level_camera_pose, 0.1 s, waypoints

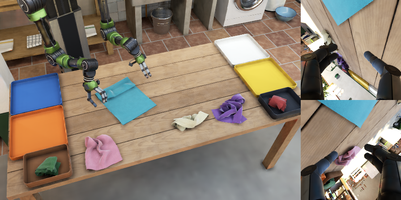R -314 1272 1128, 45 68 -57, 80 -59 -8, 60, tips 0 -39 145, 12 38 146, -12 38 147. L -18 1273 1380, 48 69 -54, 7 58 81, 60, tips 0 39 145, 12 -38 147, -12 -38 147. Base. Camera 1393, 0 74 67, 100 0 0
R421818532545568443580441492060t500500500i500500500m500500500 L496818595548569446507558581060t500500500i500500500m500500500 B500500500

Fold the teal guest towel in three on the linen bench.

R421820535543578454590462520060 L493819594538577448538538584060
